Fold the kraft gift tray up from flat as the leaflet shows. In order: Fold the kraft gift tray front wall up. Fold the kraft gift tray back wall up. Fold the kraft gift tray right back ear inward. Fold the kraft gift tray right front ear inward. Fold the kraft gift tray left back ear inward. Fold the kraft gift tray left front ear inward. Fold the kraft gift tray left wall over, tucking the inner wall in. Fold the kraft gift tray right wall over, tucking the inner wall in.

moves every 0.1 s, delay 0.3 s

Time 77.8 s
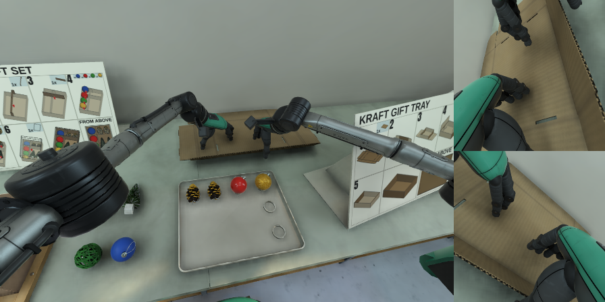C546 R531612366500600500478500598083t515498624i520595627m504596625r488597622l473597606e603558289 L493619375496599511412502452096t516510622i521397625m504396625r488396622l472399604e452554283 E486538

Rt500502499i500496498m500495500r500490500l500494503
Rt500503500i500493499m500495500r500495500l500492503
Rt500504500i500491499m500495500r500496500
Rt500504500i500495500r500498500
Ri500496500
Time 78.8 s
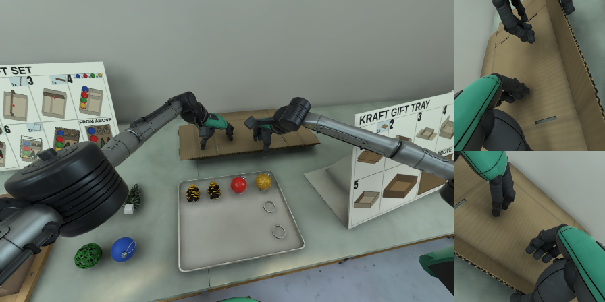C546 R531612365500600500478500598058t515511625i521585625m504585625r488586622l473585610e603558289 L493619375496599511412502452096t516510622i521397625m504396625r488396622l472399604e452554283 E486538

Ri500495500m500495500r500497500l500499499
Rt500504500i500498500m500499500l500499500 Lm500498502
Rt501516498i500493499m500497499
Rt500502500i500498500m500499500
Rt500507500i500496500m500497500r500495500l500495500
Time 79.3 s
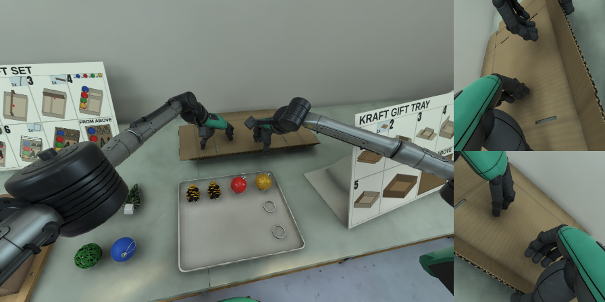C546 R531612365500600500478500598051t515510625i521577625m504576625r488577622l472579609e603558289 L493619375496599511412502452096t516510622i521397625m504396625r488396622l472399604e452554283 E486538

Rt501513498i500493499m500495499
Rt501519496i500489498m500492498r500493500l500493500 Lm500497501
Rt502523494i500488497m500492498
Ri500492498
Rt501517495i500490498m500492499r500495500l500495500
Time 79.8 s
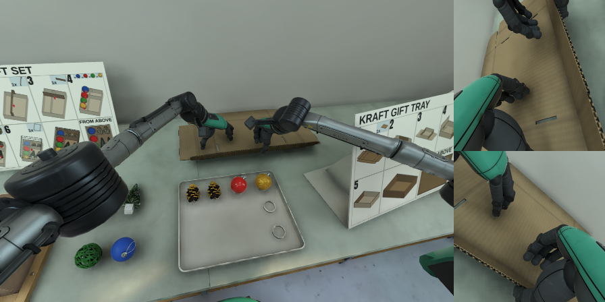C546 R531612365500600500478500598027t516526623i521567624m504570624r488571622l472573609e603558289 L493619375496599511412502452096t516510622i521397625m504396626r488396622l472399604e452554283 E486538

Rt501513496i500492499m500493500r500493500l500493500
Rt501512496i500493499m500493500r500492500l500493500
Rt501508498m500495500r500493500l501493500 Lm499498501
Rt500502501i500498501m500497501r500494500l501494500
Rt501509497i499495499m500497500
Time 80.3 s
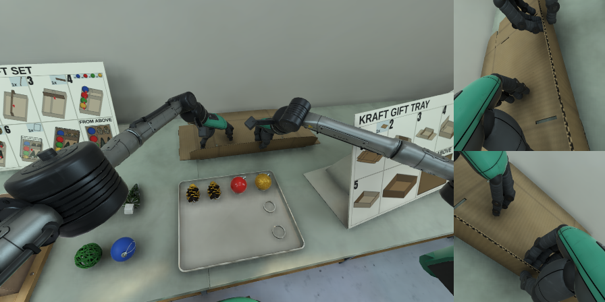C546 R531612365500600500478500598002t516541620i521555622m504560623r488563622l472565610e603558289 L493619375496599511412502452096t516510622i521397625m504396625r488396622l472399604e452554283 E486538

Rt502513494i499493497m500497499
Rt502518493i499490497m500494499r500498500l500498500 Lm500498501
Rt502517493m500495499r500496500l500497500
Ri500489497l500496500
Rt502519492i500488496m500494498r500496500l500496500
Rr500496498
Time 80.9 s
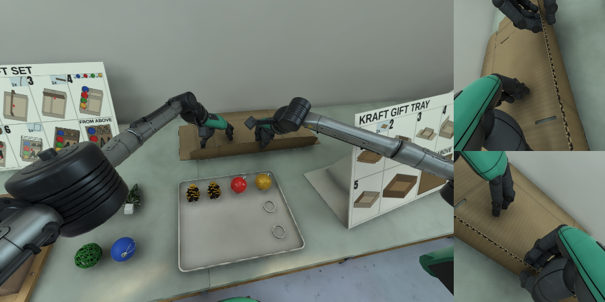C546 R531612365500600500479500598000t516541621i520554623m504555623r488556622l473558610e603558289 L493619375496599511412502452096t515510622i521397625m504396625r488396622l472399604e452554283 E486538

Rt503521491i499488495r500496498l500498500
Rm501495498
hold
hold
hold
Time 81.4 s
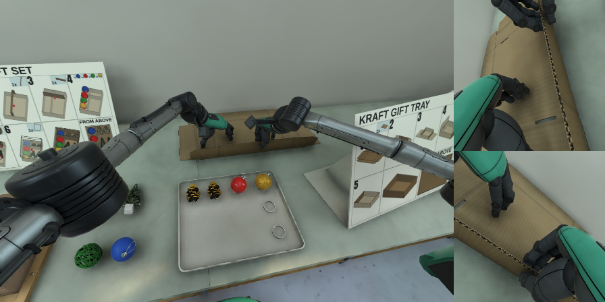C546 R531611366500600500478500598000t516540622i520553624m504553624r487553622l472552610e603558289 L493619375496599511412502452096t515510622i521397625m504396625r488396622l472399604e452554283 E486538

hold
hold
hold
Rt503522490i499488495r501498499 Lm501498501
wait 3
R501504504i501487494r500499500 L497518497m500499501
L497514497
L497509498
L498502498i500502501m501500502
L499496498i500503501
R501503501 L500491499t500500501i500501501m501502501e491493502
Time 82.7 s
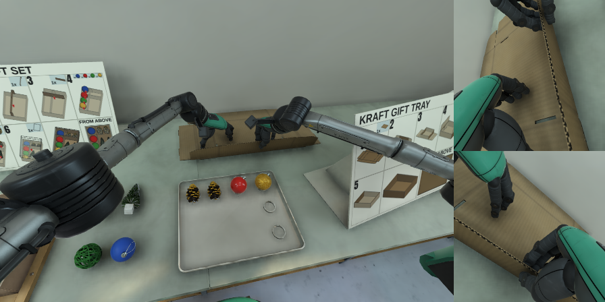C546 R531611366500600500478500598000t516540622i521552624m504553624r488553622l472552610e603558288 L493619375496599510412501452096t515509623i521396625m503395625r488396622l472399604e449555283 E486538

R501503500 L500490500t498503501i500499500
R501502500 L500493500t497503501m500501499
R500502499t502523489m500496499 L500496499t498502500
R498503499 L498499498499501500500i500499500
R495503496 L495499496498502500500
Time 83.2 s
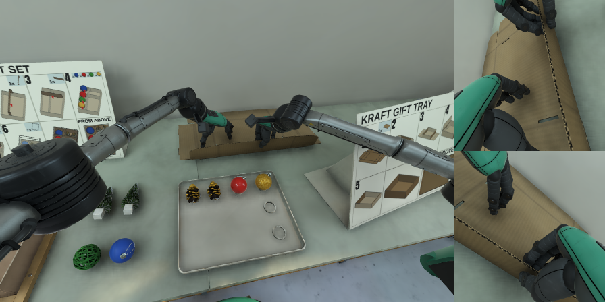C546 R531611365500600500478500598000t516540622i522552624m504553624r488553622l472552610e604557287 L492615373495599509412500452096t517509624i521397625m504395626r488396622l472399604e444553282 E486538

R492503493 L494498495498502500500
R490503490 L493498494498502500500
R488502488500501500500 L492499493497503500500
R486502486 L492500493497504499500
R485501485 L492501493497504499500
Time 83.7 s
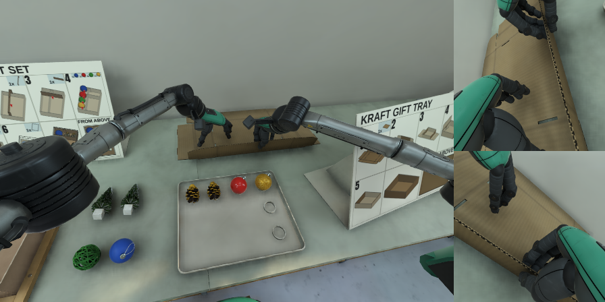C546 R529611363500600500479500598000t516540622i522552624m504553625r488553622l472552610e603558287 L490613371495600507411499454096t515510624i521398625m504396626r488396622l472399604e440552282 E486538

R483500484 L491501492498503499500
R482500483i498486493m500496498r500496498 L491501492498503500500
R483501482 L490501492498504500500
R484501482499501499500 L491501492498504499500
R484501482 L491501492498504499500
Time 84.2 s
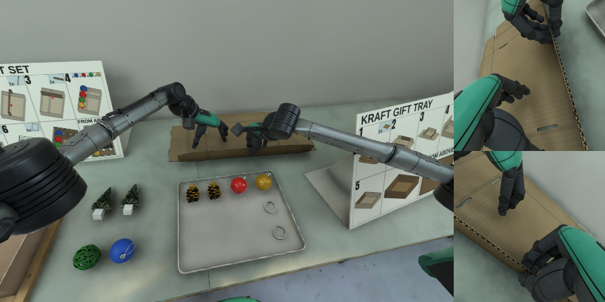C546 R521611355500600500480500598000t516539622i521553624m504553625r488552622l472552610e601560288 L486613367496600503409498460096t515510624i521398625m504396626r488396622l472399604e435553281 E486538

R483501484499500500500 L492501491498504499500
R485502486m501498499 L491502491498504499500
R487502487 L491503492499504500500
R490502489 L492503492499503500500
R491502491 L493503493499503499500
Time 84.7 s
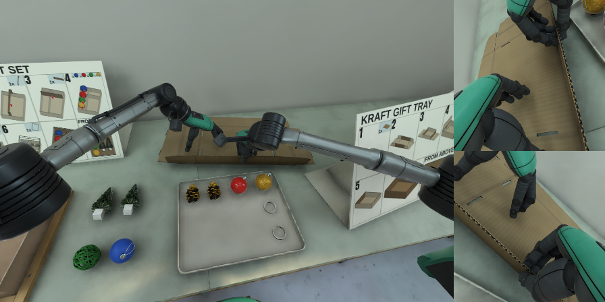C546 R512611346500600500480500598000t516540622i519554624m504552624r488549620l472552610e597563290 L481614362498600500406498467096t515510624i521398625m504396626r488396622l472399604e430555280 E486538

R494502494 L495503495
R497502497499500500500 L497502497499502500500
hold
R500502499 L500500500500500500500
hold
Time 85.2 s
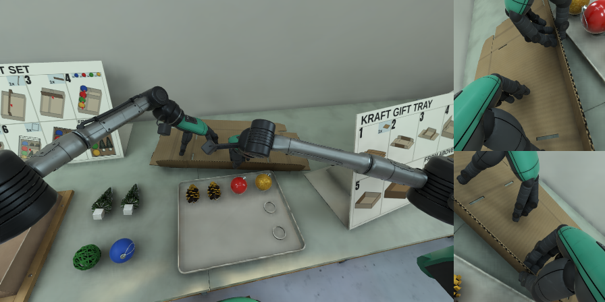C546 R508611341500600500481500598000t516540622i519554624m504553625r488549620l472552610e595564291 L478615359499600498404498472096t515510624i521398625m504396626r488396622l472399604e426556278 E486538

Rt501523490i501484493m500498500r500499500
hold
R500501500
R500500500
R499499500
R499499500499498500500
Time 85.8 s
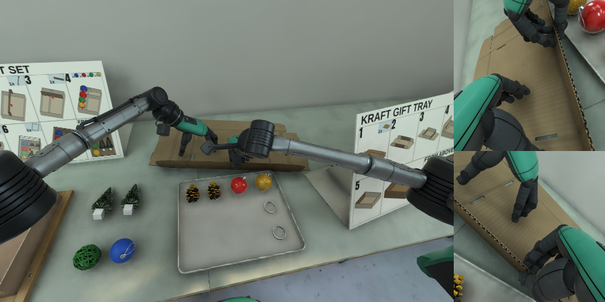C546 R508611341500600500481500598000t517540622i520554624m504553625r487549620l472552610e595564291 L477615359498600498404498473096t515510624i521398625m504396626r488396622l472399604e426556278 E486538

R499499500500496500500
R500499499500494500500
R499500498499493500500
R499500498499493500500
R499499498500494500500
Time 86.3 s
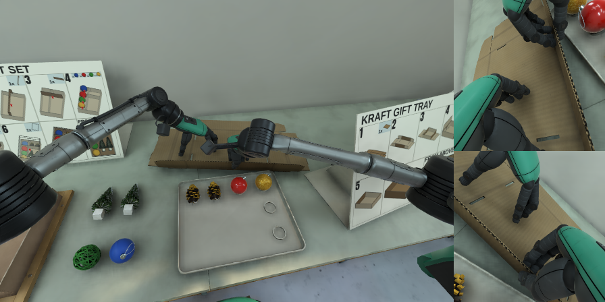C546 R507611341500600500477500597000t517540623i520554625m504553625r488548620l472552610e596564291 L477615358498600498404498473096t515510624i521398625m504396626r488396622l472399604e426556278 E486538

R499499498500494500500
R499500498500495500500t499522489r501499500
R499500498499496500500
hold
Ri499483492m500499499r499500500
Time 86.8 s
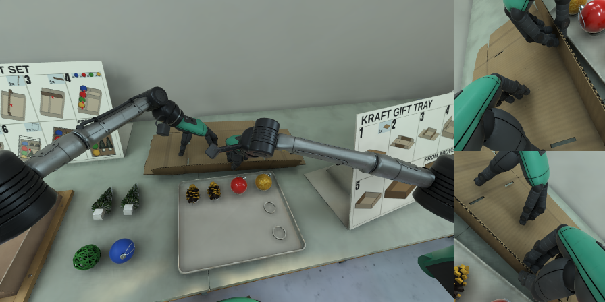C546 R507611340501600500466501594000t517540623i520554625m504553625r488548620l472552610e597563290 L477615359498600498404498473096t515510624i521398625m504396626r488396622l472399604e426556278 E486538

hold
hold
R500500500500500500500t501522489i503482492m500498499
hold
R500500499
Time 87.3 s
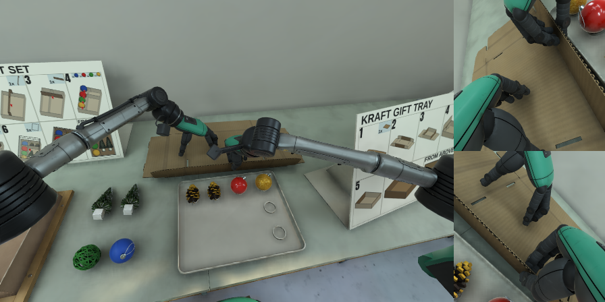C546 R507611340501600499463501593000t515540622i516554624m504553625r487549621l472552610e598563290 L477615359498600498404498473096t515510624i521398625m504396626r488396622l472399604e426556278 E486538

R500500498500499500500i497485493m500499500r501499500 L500501499
R500500497t498524488i496487494r501497499 L501502499
R500500496499499500500 L501503499501500500500
R500500496499498500500 L501503498
R500500496 L501502498501500499500
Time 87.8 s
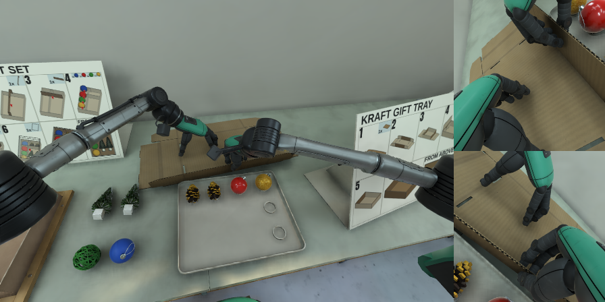C546 R507611339501600500463500593000t518539623i524553624m504553625r487550622l472552610e598563290 L477616358498600498404498473096t515510624i521398625m504396626r488396622l472399604e426557278 E486538

R500500497500499500500 L500501499
R500500498i496485493 L500501499501500500500
hold
hold
L500499500
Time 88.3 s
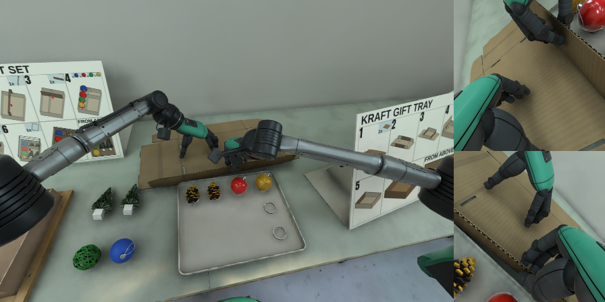C546 R507611338501600500461501592000t518540623i524553625m504553625r487549621l472552610e598562289 L478617358499600500404499472096t515510624i521398625m504396626r488396622l472399604e425558277 E486538

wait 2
R500499499i498484492r501498500
R500498498
R500497497 L501499500
Ri492486494r500501500
hold
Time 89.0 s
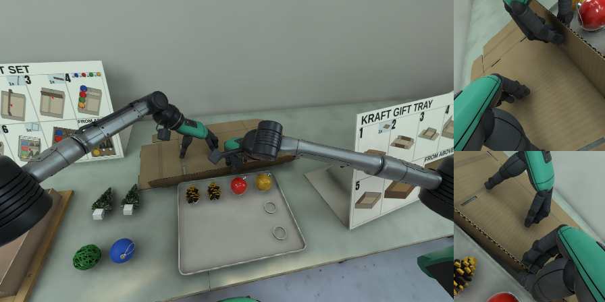C546 R507611337501600500461501592000t518539623i526553624m504553625r488549622l472552610e599562289 L478617358499600500404499473096t515510624i521398625m504396626r488396622l472399604e425558277 E486538

Ri494485493r500499499
Ri500484492r500496498
hold
L500504500
L500508500
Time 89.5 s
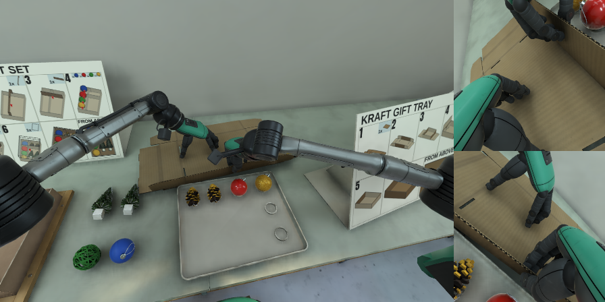C546 R507610337500600500461501592000t513540622i516553624m504554626r488551622l472552610e599562289 L478617358499600500404499473096t515510624i521398625m504396626r488396622l472399604e425558277 E486538

L499510499
L499511499m499500500
Rt504524488i503483492r501497499
L499510499
L499510499
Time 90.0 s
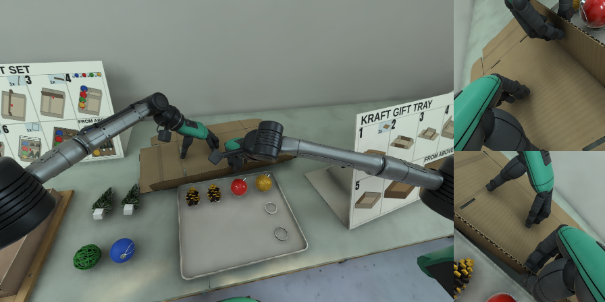C546 R507611337501600500461501592000t513540622i517553624m504554626r487551622l472552610e599562289 L478618358500600501404501473096t515510624i521398625m505396625r488396622l472399604e425559278 E486538

R499497500 L499511499i500498499m498499502
hold
Li500497499
Lt500498501m498498502
Rt505524488r500498499 L498511498498500503500i500495499
Lt499497501i500497499
Li501500500m498498502
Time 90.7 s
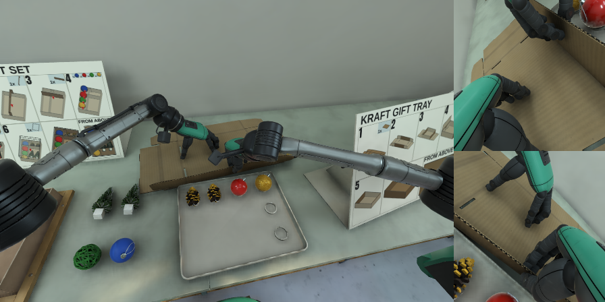C546 R507611337501600500461501592000t513540622i518553624m504554626r487551623l472552610e599562289 L479618359502600502404502473096t515511623i521398626m505397625r488396622l472399604e425559278 E486538

L499511499i500501501m498498502
L499509499498500504500
L499506499m498497501
R499497500499501500500 L500503499497500505500
L501499499497500505500
